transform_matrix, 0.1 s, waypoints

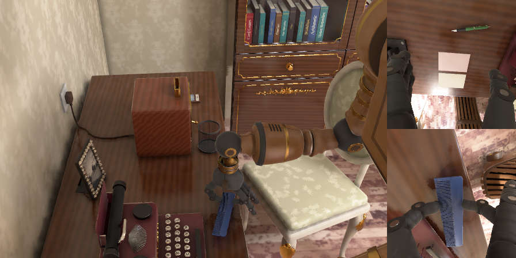R 420 -320 33, -2 1 -100, -96 29 2, 33, tips 0 -28 129, 23 90 140, 0 23 131, -23 86 141. L 699 237 215, 0 0 -100, 0 -100 0, 126, tips 0 76 145, 23 -74 147, 0 -74 147, -23 -74 147. Camera 556 582 1011, -3 -80 -60, -100 5 -2
right matrix: -0.289 -0.957 -0.016 0.420 -0.957 0.289 0.005 -0.320 0.000 0.016 -1.000 0.033; gripper: 0.033; thumb: 0.000 -0.028 0.129; index: 0.023 0.090 0.140; middle: 0.000 0.023 0.131; ring: -0.023 0.086 0.141
left matrix: 1.000 0.000 -0.001 0.699 0.000 -1.000 0.000 0.237 -0.001 0.000 -1.000 0.215; gripper: 0.126; thumb: 0.000 0.076 0.145; index: 0.023 -0.074 0.147; middle: 0.000 -0.074 0.147; ring: -0.023 -0.074 0.147

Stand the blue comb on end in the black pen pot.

right matrix: -0.288 -0.957 -0.015 0.422 -0.957 0.288 0.006 -0.333 -0.001 0.016 -1.000 0.038; gripper: 0.018; thumb: 0.000 -0.021 0.127; index: 0.023 0.091 0.138; middle: 0.000 0.012 0.126; ring: -0.023 0.082 0.143
left matrix: 1.000 0.000 0.000 0.699 0.000 -1.000 0.001 0.237 0.000 -0.001 -1.000 0.215
